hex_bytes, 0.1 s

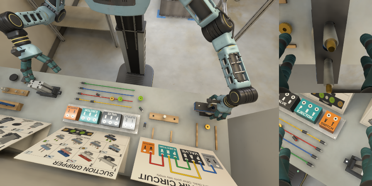R -482 516 292, 23 74 -63, -94 0 -34, 112, tips 19 -66 131, 19 66 131, -19 66 131, -19 -66 131. L 395 704 156, 3 100 0, 16 0 99, 97, tips 19 57 131, 19 -56 131, -19 -57 131, -19 65 129. Base. Camera 803, -4 94 34, 100 4 0

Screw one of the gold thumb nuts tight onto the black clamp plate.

80080080080080080000080080080080080080080080080080080080080080172D8008008005078007D380080082C80080082D7FF8007AF806800800800
